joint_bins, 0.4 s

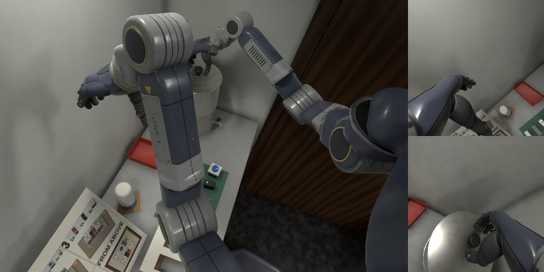R joints 60 60 -45 67 51 -75 -16, 575 -490 1022, 0 0 -100, 100 0 0, 51, tips 15 14 124, 21 80 125, 4 80 125, -12 81 122, -27 83 109. L joints -35 75 -3 72 -20 -115 23, 538 -69 1233, 0 0 -100, -100 0 0, 96, tips 15 12 123, 21 -106 124, 4 -106 125, -13 -107 122, -28 -104 102. Torso joints 652. Base. Camera 257 176 1638, 21 -55 -81, -88 -47 9

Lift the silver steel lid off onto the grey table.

129 127 128 130 128 127 129 118 128 132 128 128 125 128 128 125 128 128 125 128 128 125 128 128 128 128 128 128 128 128 255 128 128 128 128 128 128 128 128 128 128 128 128 128 128 128 128 128 128 128
